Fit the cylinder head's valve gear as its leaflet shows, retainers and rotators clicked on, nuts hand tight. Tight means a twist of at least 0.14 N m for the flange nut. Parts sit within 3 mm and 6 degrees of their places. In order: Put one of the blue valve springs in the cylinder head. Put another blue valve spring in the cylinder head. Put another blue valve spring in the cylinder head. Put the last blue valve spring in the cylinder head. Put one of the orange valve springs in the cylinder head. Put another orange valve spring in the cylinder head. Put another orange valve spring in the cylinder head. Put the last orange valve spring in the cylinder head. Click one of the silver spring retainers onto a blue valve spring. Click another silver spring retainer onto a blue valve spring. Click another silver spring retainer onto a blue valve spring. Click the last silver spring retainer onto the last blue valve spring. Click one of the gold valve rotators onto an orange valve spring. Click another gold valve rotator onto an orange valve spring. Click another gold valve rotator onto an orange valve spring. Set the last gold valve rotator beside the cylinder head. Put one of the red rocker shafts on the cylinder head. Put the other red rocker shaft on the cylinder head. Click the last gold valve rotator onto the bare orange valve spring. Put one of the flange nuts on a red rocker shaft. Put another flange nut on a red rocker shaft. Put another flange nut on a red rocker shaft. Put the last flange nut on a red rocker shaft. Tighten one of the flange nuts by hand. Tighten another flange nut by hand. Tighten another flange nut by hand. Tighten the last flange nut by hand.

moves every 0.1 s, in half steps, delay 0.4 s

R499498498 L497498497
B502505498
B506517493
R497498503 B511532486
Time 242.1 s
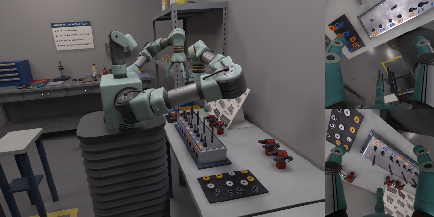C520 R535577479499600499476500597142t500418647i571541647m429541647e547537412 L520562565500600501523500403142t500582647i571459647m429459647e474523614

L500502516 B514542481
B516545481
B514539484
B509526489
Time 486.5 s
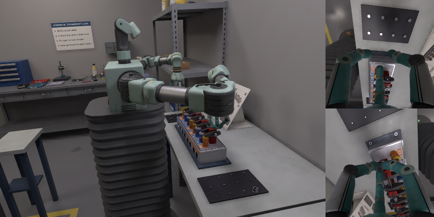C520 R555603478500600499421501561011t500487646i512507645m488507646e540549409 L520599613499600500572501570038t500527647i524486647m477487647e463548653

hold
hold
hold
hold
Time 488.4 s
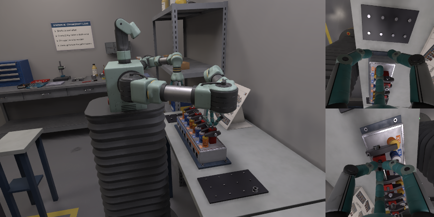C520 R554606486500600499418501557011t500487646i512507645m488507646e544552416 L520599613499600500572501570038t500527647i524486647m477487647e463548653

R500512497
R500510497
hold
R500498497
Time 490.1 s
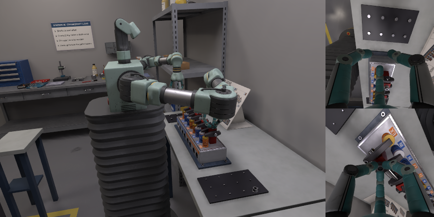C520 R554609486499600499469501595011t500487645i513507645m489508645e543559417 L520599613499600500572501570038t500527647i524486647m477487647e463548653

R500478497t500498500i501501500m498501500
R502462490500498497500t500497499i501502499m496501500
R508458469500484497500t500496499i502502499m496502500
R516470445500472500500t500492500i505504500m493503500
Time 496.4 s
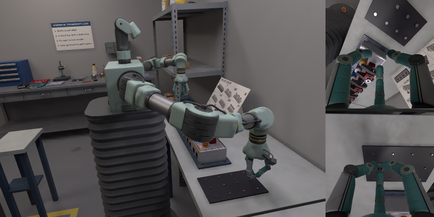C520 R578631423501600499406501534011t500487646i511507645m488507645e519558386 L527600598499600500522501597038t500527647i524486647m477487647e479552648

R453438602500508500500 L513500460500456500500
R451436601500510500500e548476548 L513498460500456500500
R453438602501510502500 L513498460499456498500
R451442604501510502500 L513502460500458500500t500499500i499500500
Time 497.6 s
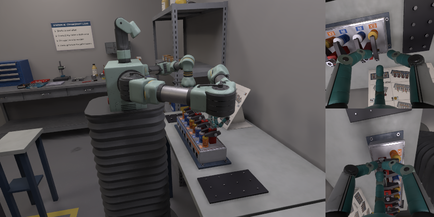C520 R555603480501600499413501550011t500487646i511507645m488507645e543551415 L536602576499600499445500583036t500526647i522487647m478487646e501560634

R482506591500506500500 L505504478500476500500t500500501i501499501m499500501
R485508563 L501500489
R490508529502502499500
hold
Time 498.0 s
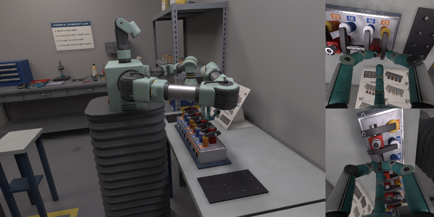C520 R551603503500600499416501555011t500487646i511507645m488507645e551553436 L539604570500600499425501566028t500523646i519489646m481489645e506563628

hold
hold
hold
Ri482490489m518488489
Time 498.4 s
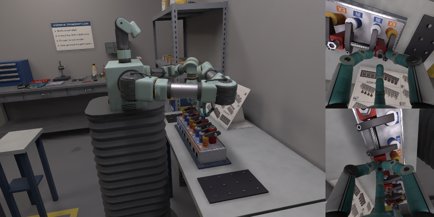C520 R549605514500600499418501557011t500487646i511507645m488507645e552554444 L539605568500600499420500560031t500523647i521488647m479488647e507564627

hold
L499498498
L499498498
hold
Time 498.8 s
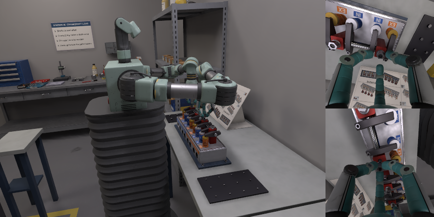C520 R549605513500600499418501557011t500487646i511507645m488507645e552555444 L539604568500600499420500560031t500523647i521488647m479488647e507564627

hold
R497498497
R497500497
R496504498
R496508498
R497510500
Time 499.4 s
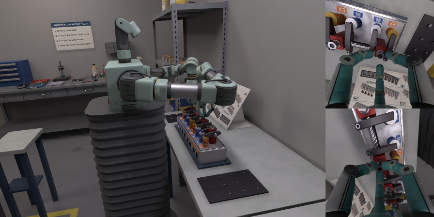C520 R549605513500600499418501557011t500487646i511507645m487507646e552555444 L539605568500600499420500560031t500523647i521488647m479488647e507564627

R499510498
R499510498
R499510498
R497512500
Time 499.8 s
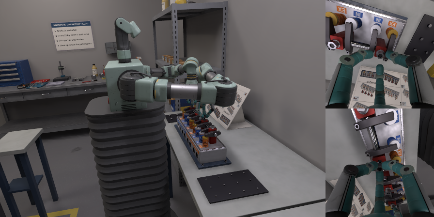C520 R549607513500600499418501557011t500487646i511507645m487507646e552556444 L539605568500600499420500560031t500523647i521488647m479488647e507564627

R496512498
R497510497
R499508498
R499498498
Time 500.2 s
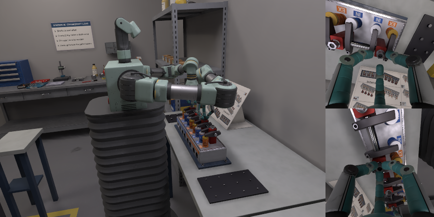C520 R549609513500600499418501557011t500487646i511507646m487507646e552557444 L539605568500600499420500560031t500523647i521488647m479488647e507564627

hold
hold
hold
hold
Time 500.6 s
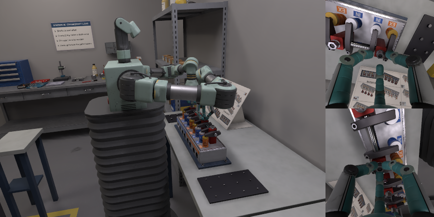C520 R549609513501600499418501557011t500487646i511507646m488507646e552558444 L539605568500600499420501560031t500523647i521488647m479488647e507564627

Rm519489488
R499500498500504500500
R499500498500538500500
R499500498500584500500
R499500498500618500500 L499500498
R499500498500632500500
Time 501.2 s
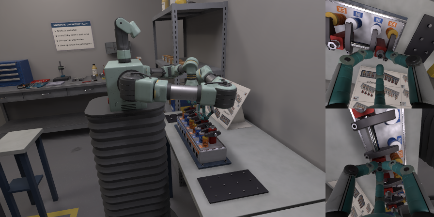C520 R549609513500600499418501557011t500487646i511507646m488507646e552557444 L539605568500600499420500560031t500523647i521488647m479488647e507564627

R499498498500636500500 L497500500
R499500498500634500500t500513493i484492491m515489490 L497500500
R499498498500600500500t500505498i493496497m506495497
Rt500499500i500501500m499500500 L499502498
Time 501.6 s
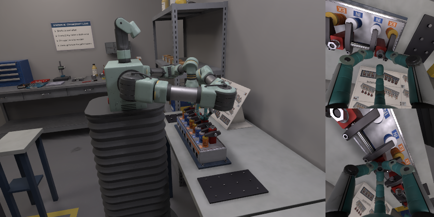C520 R549609513500600499455501589011t500487646i512507646m488508646e551563444 L539605568500600499420501560031t500523647i521488647m479488647e507564627

R499496498500480500500t500498500i501501500m498501500 L499502498
R500498497500420500500t500497500i502502500m497501500 L497504497500498500500
R500496497502382499500t500497500i503502500m497502500 L497502497
R497496497502368499500t500493500i506503499m495503500e505464493 L497502497
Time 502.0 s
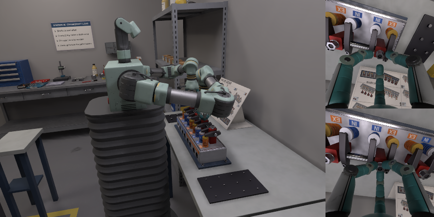C520 R549609514499600500526501597013t500486646i513506646m488508646e550568446 L539605568500600499420501560031t500523647i521488647m479488647e507565627

R496496498500366500500i506503499m495502500 L499502498
R496496498500366500500i504503500m496501501 L496502498
R496498498500366500500i502501501 L496502498
R499498498500366500500i500500501 L496502498
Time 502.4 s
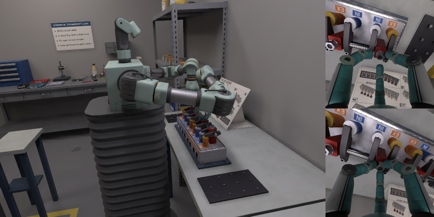C520 R549609514499600499479500598020t500482646i516509647m485510646e551563444 L539606568500600499420501560031t500523647i521488647m479488647e507565627

R499498498500366500500t500499500m499500500 L499502498
R499496498500366500500 L499502498
R497498497500366500500 L499502498
R499498498500366500500 L499502498
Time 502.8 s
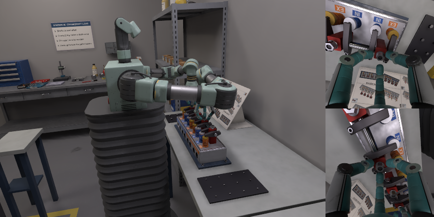C520 R549609513500600499413501550031t500477646i521512646m480512647e552555443 L539607568500600499420501560031t500523647i521488647m479488647e507566627

R499498498500366500500 L499502498
R500498500500366500500 L499502498
R499498498500366500500e500476503 L497502500
R497498500500366500500 L496502498
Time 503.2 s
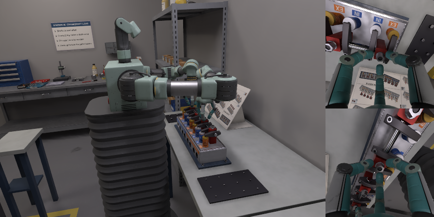C520 R549609513501600499405501469031t500476646i521512647m480511647e552547443 L539608568500600499420500560031t500523647i521488647m479488647e506566627

R497498500501366502500 L496502498
R497498500501364502500
R499498498500366500500 L499502498500498500500
R497498500500366500500
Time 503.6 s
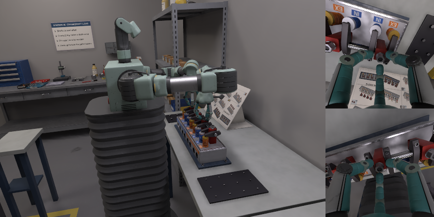C520 R550609513501600500459500409031t500476646i521512647m480511647e552542444 L539609568500600499420500560031t500523647i521488647m479488647e506567627

R497498500500366500500 L499502498
R497498500500366500500
R497498497500366500500 L499500498
R497498497500366500500
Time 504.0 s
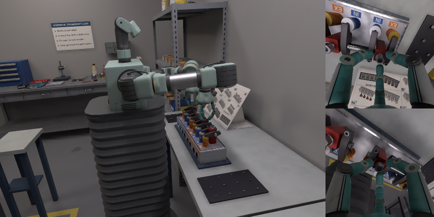C520 R550610513501600500540500408031t500476646i521512647m480511647e552536445 L539609568500600499419500559031t500523647i521488647m479488647e506567627

R497498497501364502500 L499500498
R499496498501368502500
R499498498500402500500
hold
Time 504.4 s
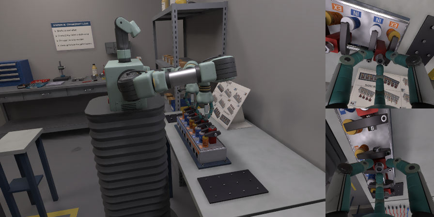C520 R550610514500600500595500468031t500476646i521512647m480511647e551531446 L539610568500600499419500559031t500523647i521488647m479488647e506568627

R497498500500484500500
hold
hold
R497498497500502500500t500502500i497499500m502499500 L497496500500502500500t500496500i497502500m503501500
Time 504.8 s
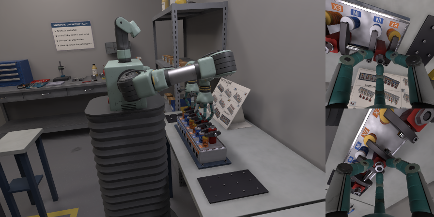C520 R550610514499600500592501538031t500476646i521512647m480511647e550527447 L540610568500600499419500559031t500523647i521488647m479488647e506568627

R497500497500512500500t500510500i490495500m510495500 L497496500500510500500t500488500i490506500m510506500
R497500497500548500500t500511500i490494500m510494500 L497498500502550499500t500495499i495503499m505503499
R496498498500590500500t500502500i497498499m502499499 L497498497502594499500t500493497i492505496m508505496
R497498500500618500500t500505498i492495496m507496496 L497498497500624500500t500494497i493504496m507504496
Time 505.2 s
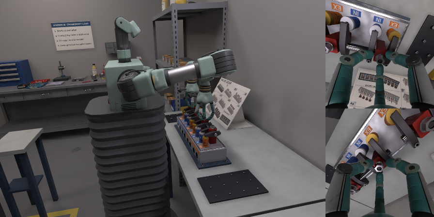C520 R550610514499600500591501541030t500477646i520511647m480511647e550527447 L540610568500600499419500559030t500522647i520488647m480488647e506568627

R499498498500628500500t500510494i485493491m513492491 L497496497500634500500i493504497m508503497
R499498498502628499500t500514493i481491489m518489489 L499496498500636500500t500493497m509503497
R497498497500628497500e504532492 L499496498500636500500i493505496m509503496
R497496497500628500500i484491490 L499496498500636500500t500492496i491505495m510504495
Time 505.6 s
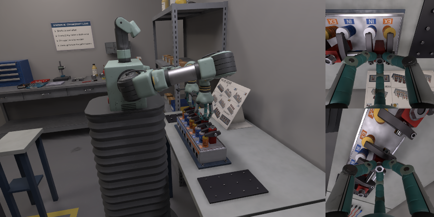C520 R549610514499600501600501498016t500484646i514507647m487508646e551530447 L539610569500600500454500589014t500515646i513492645m486493646e506564628

R497496497500630500500 L497496497500636500500t500491496i490506495m511505495
R497496497500630500500i486492491 L497496497500636500500t500490495i489506494m511506494
R499496498500630500500m517490490 L497496497500636500500t500489495i488507493m512506493
R499496498500628500500 L497496497500636500500i487507493m513507493
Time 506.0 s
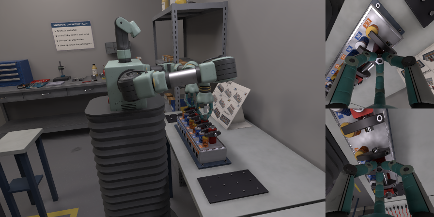C520 R549610514500600501568500427011t500486646i510506645m487507646e551535445 L540610569500600500536500593013t500514646i513493645m487493646e506557630

R499496498500628500500 L497496497500636500500t500488494i486508492m514507492
R497496500500628500500 L496496495500636500500t500487494i484509491m515508492
R497496500502630499500 L496496495500636500500
R497496500502630499500 L497496497500636500500t500486493i482509490m515509491
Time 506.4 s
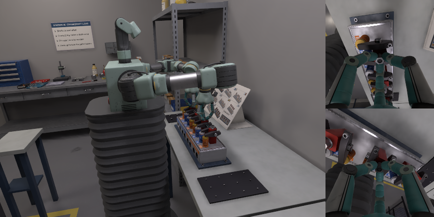C520 R549610513500600500495500400012t500486645i511506645m487507646e552540444 L540611569499600500594500535012t500514646i513493645m487493645e506550630

R497496500500630500500i484492491m517488489e501540502 L497496497500636500500
R497496500500628500500 L497496497500636500500
R497496500500628500500 L497496497500636500500
R499496498499628498500 L497496497500636500500
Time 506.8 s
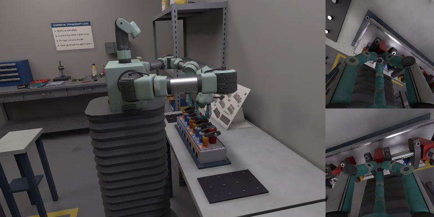C520 R549610513501600500425501434012t500486645i512506645m487508646e552545443 L540611569500600501588501453012t500513646i513494646m488493645e506544630

R500496500500628500500 L496496498500636500500i482510489m515510491
R500496500500630500500 L497496500500636500500
R500496500502630499500e495548504 L497496500500636500500
R500496500499630498500 L499496498500636500500
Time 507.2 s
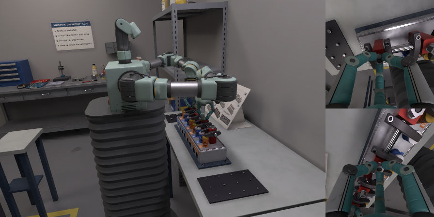C520 R549610513500600499400500508012t500486645i512506646m487507646e552552443 L540611568500600501524501403012t500513646i513493646m488492646e507539629

R499494498499628498500 L497496497500636500500
R499496498500628500500 L497496497500638500500
R500494497502628499500t500512493i483493490 L496496498500638500500
R500494497502628499500 L497496497500636500500
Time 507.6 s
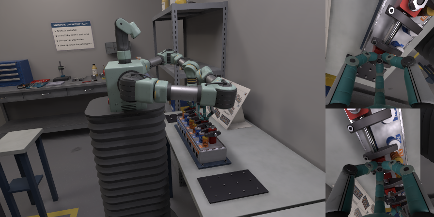C520 R549610514500600499437500577012t500486645i512506646m488507646e551560444 L540610568501600500443501418012t500513646i512493646m488493646e507534628

R500494497499622498500 L497496497500628500500
R499494498499586498500 L499496498500588500500
L499496498500544500500
L497494497500512500500
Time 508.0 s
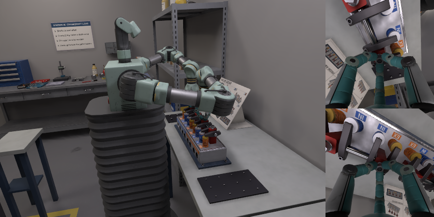C520 R549610514499600500511500599012t500486645i512507646m488507646e550567445 L539611568501600500401501488012t500513646i512493646m487493646e507530627

R500494497
hold
hold
hold
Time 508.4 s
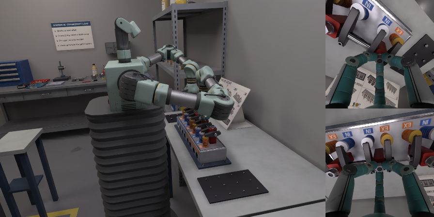C520 R549610514499600500547501588012t500486645i512507646m488507646e550570446 L539611569500600499404501527011t500513646i512493646m487493646e507528626

hold
L498492494
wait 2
R500494497500452500500t500507497i490496495m509494495 L498492494500454500500t500493496i490506494m510505495
R500494497500406500500t500501500i499500500m501500500 L498494494500406500500t500499500i499501500m501500500
R500496497500372500500t500499500i501501500m499501500 L497494497500372500500t500501500i501499500m499500500
R500496497502364499500t500498500i503501500m498503500 L497496497500364500500t500502500i502498500m498500499
R499498496500362500500t500497499i503500499m497503499e505464491 L497496500500364500500t500503500i503497500m498500499
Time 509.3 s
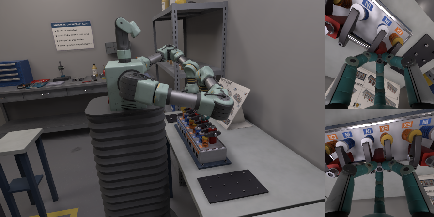C520 R549610514499600499542501591012t500485645i512507646m487506646e550570446 L539610568500600499402501522012t500513646i512493646m487493646e507528626

R497498497500364500500t500494499i506502499m495504500 L499498498500364500500t500508500i507496500m495498499
R496498495500364500500t500495501i506501500m495503501 L497498500500364500500i506496500m495498499
R496498498500366500500i505502500m496503501 L496498498500364500500m496498500
R496498498500364500500t500498501i502501501 L496498498500364500500
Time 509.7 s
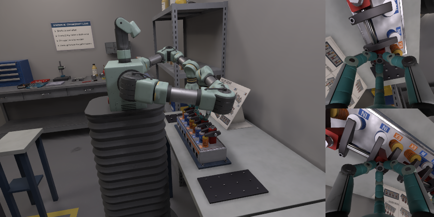C520 R549610514500600499463501593019t500483646i515510647m485508646e551562444 L540610568501600500417500444018t500516647i514492646m484490647e507532627

R496498498500366500500 L497498497500364500500i501500501m500500501
R499496498500364500500 L499498498502364499500
R499496498500366500500 L499498498500364500500
R499496498500366500500 L499496498500364500500
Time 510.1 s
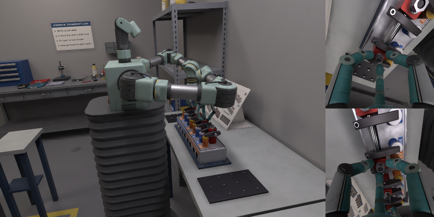C520 R549610513501600499406501535030t500477647i520511646m480511646e552555443 L540610568500600500486500401031t500523647i520488646m479488646e507537629

R497496500500366500500 L497496500500364500500
R497496500500364500500 L496496498500364500500
R497498500500364500500 L496498498502364499500
R497498497500364500500 L497498497500364500500
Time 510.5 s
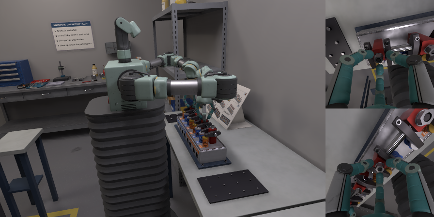C520 R549610513501600500412501453031t500477646i521512647m480511646e552547443 L540610568500600500565500424031t500523647i520488647m480488647e506542630

R497498497500366500500 L499498498500364500500
R497498497500366500500 L500498497500364500500
R499498498500366500500e498478504 L499498498500364500500
R499498498500364500500 L497498497500366500500
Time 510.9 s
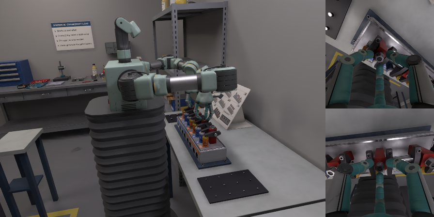C520 R549610513501600500476500403031t500477646i520512647m480511646e552540444 L540610568500600501600500498031t500523647i520488647m480488647e506548630

R499496498500364500500 L499498498500366500500
R496496498500364500500 L499498498500364500500
R497496497500366500500 L499498498500364500500
R497498497500366500500 L496498498500364500500
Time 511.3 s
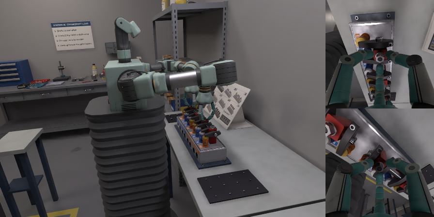C520 R550610513500600501556500417031t500477646i520512647m480511646e552535445 L540610568499600500568501574031t500523647i520488647m480488647e506554630

R499498498500372500500 L497498497500372500500
R499500498500412500500 L499498498500412500500
R499498498500456500500 L499498498500456500500
R497498497
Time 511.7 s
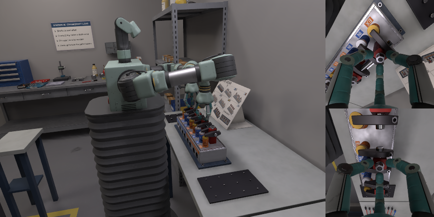C520 R549610514500600501599500486031t500477646i520512647m480511646e551530446 L540610568500600499490501600031t500523647i520488647m480488647e506561629

hold
hold
hold
hold
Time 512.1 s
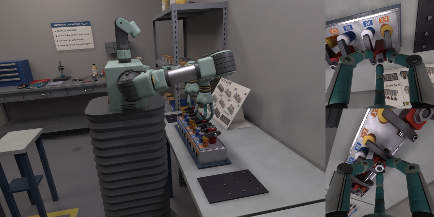C520 R550610514500600500597500525031t500477646i520512647m480511646e550528447 L540610568500600499452501588031t500523647i520488647m480488647e506564628

L497500500
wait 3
R497498500500502500500t500504500i496498500m503498500 L499498498500502500500t500496500i496502500m504502500
R497498500500510500500t500512500i489494500m510494500 L499498498500512500500t500488500i489506500m511506500
R497498500500550500500t500510500i492495500m508495500 L499498498500550500500t500496499i494503498m506503498
